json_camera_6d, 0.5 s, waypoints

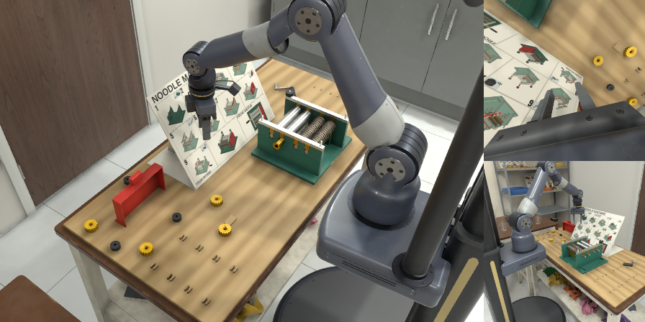R -103 -87 1336, -1 72 69, 27 67 -70, 44. Base. Camera 1791, 1 -73 -69
{"arm": {"position": [-0.103, -0.087, 1.336], "rotation": [0.963, -0.179, 0.203, 0.270, 0.666, -0.695], "gripper": 0.044}, "base": [0.000, 0.000, 0.000]}

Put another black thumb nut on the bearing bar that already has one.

{"arm": {"position": [-0.103, -0.087, 1.336], "rotation": [0.963, -0.178, 0.204, 0.270, 0.666, -0.696], "gripper": 0.044}, "base": [0.014, 0.106, 0.001]}
